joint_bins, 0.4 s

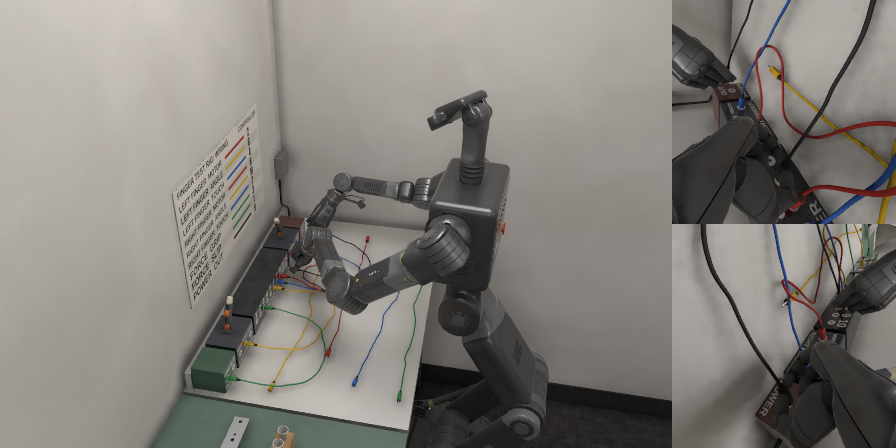R joints 36 36 -23 65 73 -64 -119, 588 -346 45, 64 -13 -76, -10 96 -26, 3, tips 18 34 106, 18 58 108, 6 45 63, -10 43 55, -22 42 50. L joints 48 -2 -64 65 24 -54 -39, 559 -94 42, 59 27 -76, -13 96 25, 3, tips 18 -34 107, 18 -58 108, 6 -45 62, -10 -43 55, -22 -42 50. Torso joints 365. Base. Camera -180 1482 1296, 29 -80 -53, -94 -34 -1

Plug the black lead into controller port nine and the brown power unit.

132 124 127 118 128 129 122 1 128 128 128 128 128 128 128 128 128 128 128 128 128 128 128 135 129 117 122 136 135 133 0 126 137 133 127 121 133 128 128 127 128 128 128 128 128 128 128 128 128 128
